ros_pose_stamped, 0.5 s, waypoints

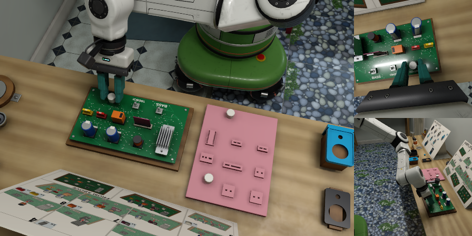R 725 -330 836, 42 -4 -91, -9 -100 0, 28. Camera 1109 -104 1499, -46 -8 -89, -15 99 -1
pose: {position: {x: 0.7249, y: -0.3297, z: 0.8357}, orientation: {x: 0.975, y: -0.045, z: 0.217, w: 0.010}}
gripper: {position: 0.0277}

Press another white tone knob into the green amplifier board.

pose: {position: {x: 0.7313, y: -0.3183, z: 0.8722}, orientation: {x: 0.975, y: -0.045, z: 0.217, w: 0.010}}
gripper: {position: 0.0317}
